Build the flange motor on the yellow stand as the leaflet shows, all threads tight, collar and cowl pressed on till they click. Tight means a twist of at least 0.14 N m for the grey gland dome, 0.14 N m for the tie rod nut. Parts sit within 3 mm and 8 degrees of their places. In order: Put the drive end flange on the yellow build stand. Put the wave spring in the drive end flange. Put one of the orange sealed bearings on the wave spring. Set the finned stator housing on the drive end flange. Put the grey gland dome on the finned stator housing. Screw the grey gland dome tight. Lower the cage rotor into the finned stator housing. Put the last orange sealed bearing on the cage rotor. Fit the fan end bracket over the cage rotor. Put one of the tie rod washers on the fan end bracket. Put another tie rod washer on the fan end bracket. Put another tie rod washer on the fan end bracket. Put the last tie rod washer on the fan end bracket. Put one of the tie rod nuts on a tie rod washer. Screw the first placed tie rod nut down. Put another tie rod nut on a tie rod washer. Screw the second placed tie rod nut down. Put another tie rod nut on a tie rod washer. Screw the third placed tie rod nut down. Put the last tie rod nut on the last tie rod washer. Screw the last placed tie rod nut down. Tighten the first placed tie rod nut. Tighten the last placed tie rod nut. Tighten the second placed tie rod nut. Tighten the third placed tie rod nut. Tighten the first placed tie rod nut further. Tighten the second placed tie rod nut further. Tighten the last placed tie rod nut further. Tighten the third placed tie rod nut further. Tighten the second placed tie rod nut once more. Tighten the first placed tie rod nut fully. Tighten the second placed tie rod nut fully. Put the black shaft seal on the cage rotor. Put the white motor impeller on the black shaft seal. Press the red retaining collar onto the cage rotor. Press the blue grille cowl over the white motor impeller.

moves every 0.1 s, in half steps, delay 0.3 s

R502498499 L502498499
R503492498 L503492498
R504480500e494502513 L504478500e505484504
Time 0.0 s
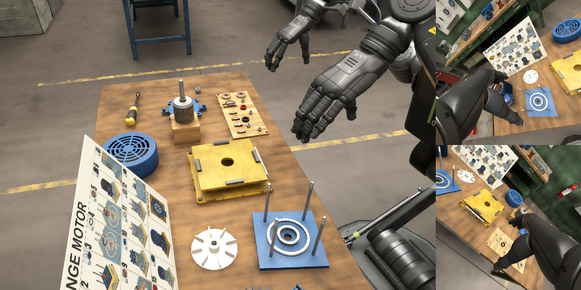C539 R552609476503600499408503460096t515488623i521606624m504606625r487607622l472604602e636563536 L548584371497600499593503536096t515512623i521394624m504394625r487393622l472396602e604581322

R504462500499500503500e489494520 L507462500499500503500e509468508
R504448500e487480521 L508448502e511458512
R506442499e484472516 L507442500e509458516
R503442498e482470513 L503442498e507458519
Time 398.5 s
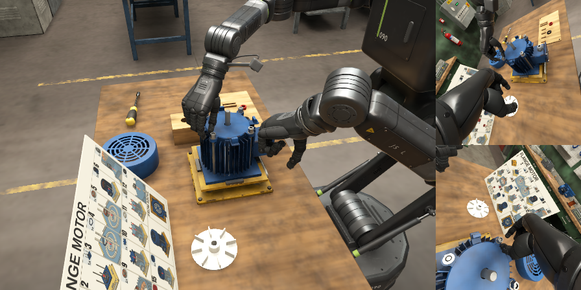C539 R491625412504600501448503414008t514530624i515561625m506544574r491540566l479539560e545570499 L532611376497600502572504431022t515479624i515428625m506456574r490460566l479461559e614601346

R519498485t506501500
R520498482t507503500e504510484
R531498505t508505500
R540500533t509509499
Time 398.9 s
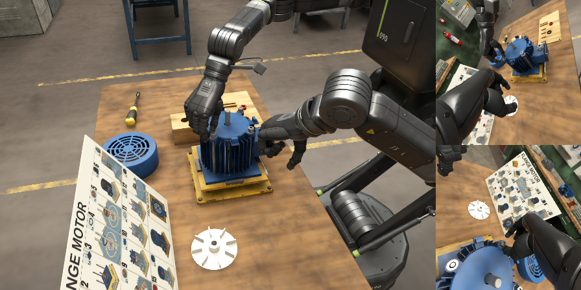C539 R493625411504600501448503415010t510528624i516562625m506544574r491540566l479539560e544570501 L532611377497600502572504431022t515479624i515428625m506456574r490460566l479461559e614601346

R518498540t504507499
R496496525t499501500
R482496513t497499500
R479496516i499499500
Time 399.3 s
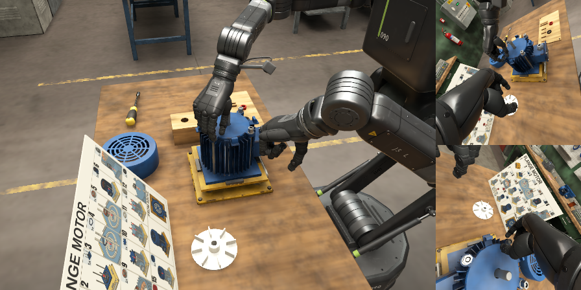C539 R499626413503600501448503414007t518531624i516562625m506544574r491540566l479539560e543570505 L532611376497600503572504431022t515479624i515428625m506456574r490460566l479461559e614601346

R480496525
R483498523i499496499
R475498493i500494498
R472498459i500496499
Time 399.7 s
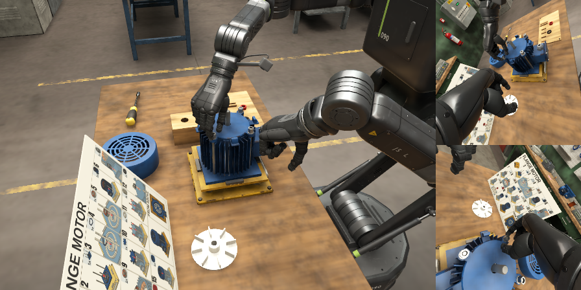C539 R496625415504600501449502414010t515531624i515568626m506544574r491540566l479539560e543570507 L532611376497600503572504431022t515479624i515428625m506456574r490460566l479461559e614601346

R488496456i500499500
R510496481i500501500
R520496495i500501500
R523496496
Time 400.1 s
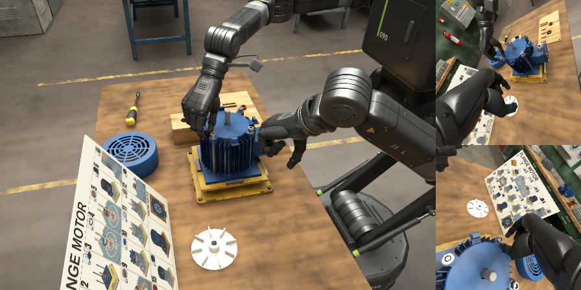C539 R491625412504600501448503415007t515531624i515562625m506544574r491540566l479539560e544572502 L532611377497600502572504430022t515479624i515428625m506456574r490460566l479461559e614601346

R523496487t506501501
R524496482t508501501
R533498504t509504500
R540498533t511507499e485484562
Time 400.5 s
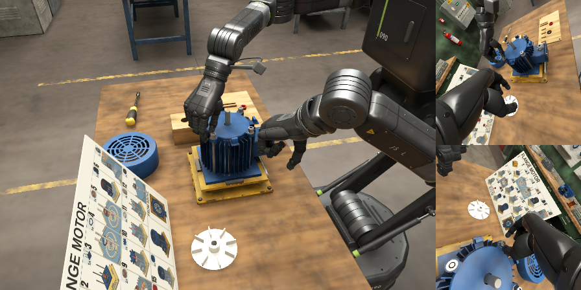C539 R493625411504600501448503415010t510529624i515563625m506544574r491540566l479539560e544571501 L532611377497600502572504431022t515479624i515428625m506456574r490460566l479461559e614601346

R518496540t504505499
R493496525t498501500
R482496513t496499500
R478498515i499499500
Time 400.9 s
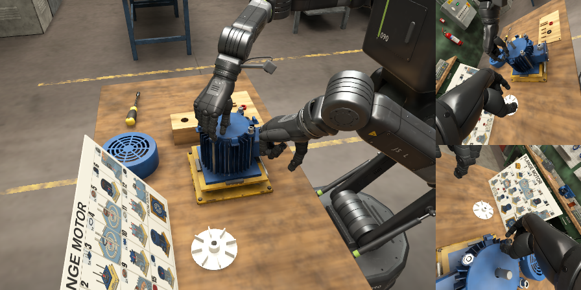C539 R499625413503600501448502414008t519531624i515563625m506544574r491540566l479539560e543570506 L532611376497600503572504431022t515479624i515428625m506456574r490460566l479461559e614601346

R477498525
R477498527
R472500500i499494499
R473498460
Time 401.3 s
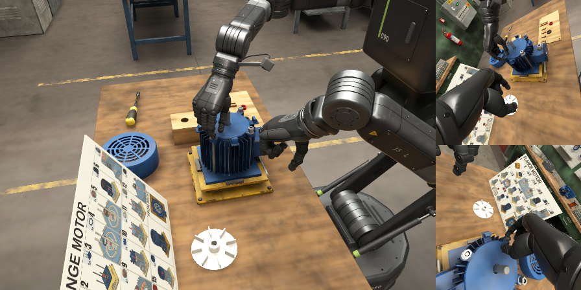C539 R497625415504600500449502414011t515530624i516568626m506544574r491540566l479539560e542570508 L532611376497600503572504431022t515479624i515428625m506456574r490460566l479461559e614601346

R484498456i500499500
hold
hold
Rt502502500
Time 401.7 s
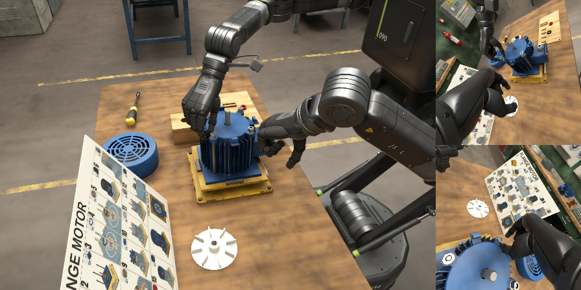C539 R491625412504600501448503415008t515530624i515562625m506544574r491540566l479539560e544571502 L532611377497600502572503430022t515479624i515428625m506456574r490460566l479461559e614601346

Rt503503500
R510496501
R519496501
R524496498
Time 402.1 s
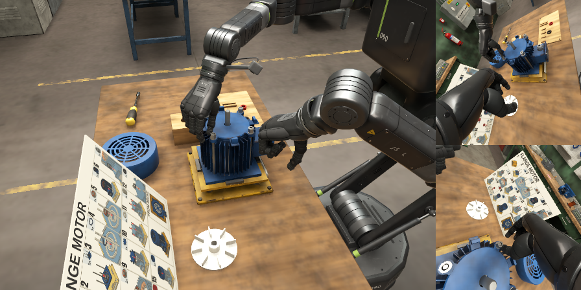C539 R491625411504600501448503414009t514529625i515563626m506544574r491540566l479539560e545572499 L532611377497600502572504431022t515479624i515428625m506456574r490460566l479461559e614601346

R525496490t505501500
R522496483t507501500
R523496480t510500500
R527496494t513501500
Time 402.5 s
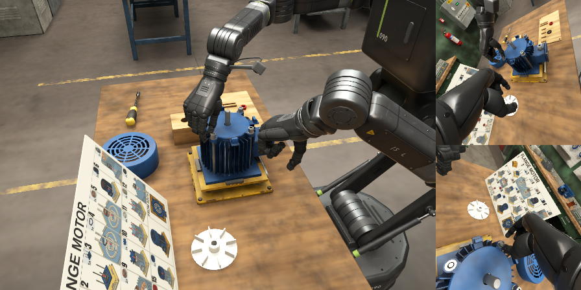C539 R493625411503600501448502415007t509531624i515563626m506544574r491540566l479539560e544571501 L532611377497600502572504431022t515479624i515428625m506456574r490460566l479461559e614601346

R529498511t516502500
R517498518t518504500
R490498519t508504499
R485498513t497500500
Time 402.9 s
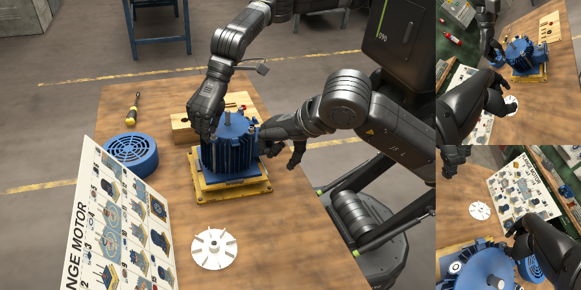C539 R495625411503600501448503415011t509527624i515563626m506544574r491540566l479539560e544571501 L532611377497600502572504431022t515479624i515428625m506456574r490460566l479461559e614601346

Rt493499501
hold
Rt496500500
hold
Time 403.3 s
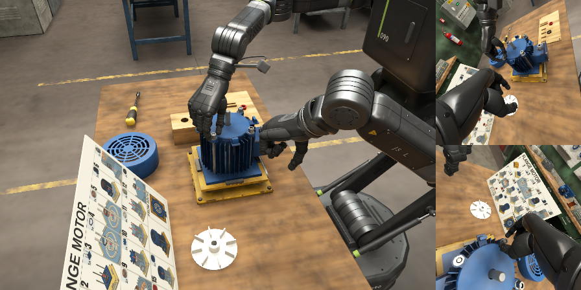C539 R495625412504600501448503414008t519530624i515563626m506544574r491540566l479539560e543571504 L532611376497600502572504431022t515479624i515428625m506456574r490460566l479461559e614601346

hold
hold
R501496502
hold
hold
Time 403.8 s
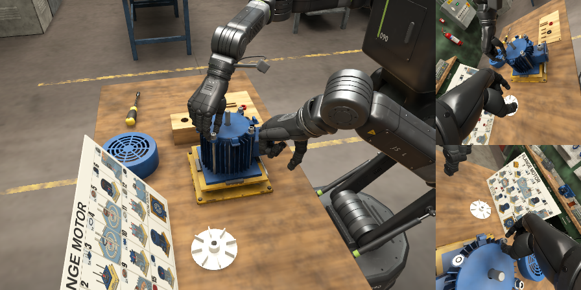C539 R495625413504600501448503415008t515530624i515563626m506544574r491540566l479539560e543571504 L532611376497600502572504431022t515479624i515428625m506456574r490460566l479461559e614601346

hold
R504476502e501482497
R504454502
R502442503
R505450504
R503466505
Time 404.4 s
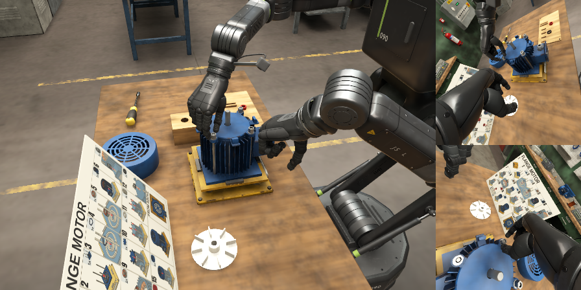C539 R495621412504600501448503415008t515530624i515563626m506544574r491540566l479539560e543568504 L532611376497600502572504431022t515479624i515428625m506456574r490460566l479461559e614601346

hold
hold
hold
R503498501t500499500i500503500
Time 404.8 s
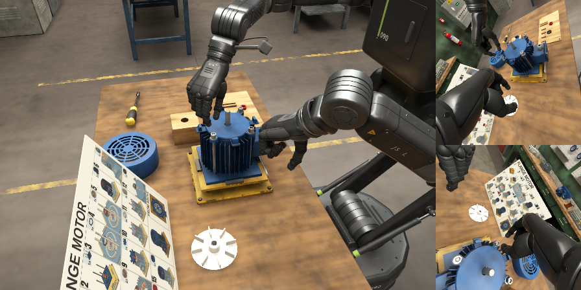C539 R495614413504600501448503414008t515530624i515563626m506544574r491540566l479539560e543565504 L532611376497600502572504431022t515479624i515428625m506456574r490460566l479461559e614601346

Rt500490502i499513502
Rt500475502i499528501
Rt500465500i499533499
Rt500467497i501529496
hold
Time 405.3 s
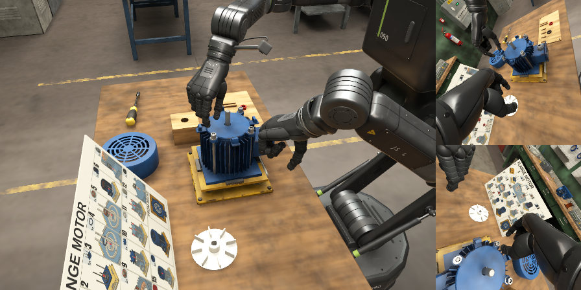C539 R495614413504600501448503415017t515525625i515571627m506544574r491540566l479539560e543565504 L532611376497600502572504431022t515479624i515428625m506456574r490460566l479461559e614601346

hold
hold
Ri500501500
hold
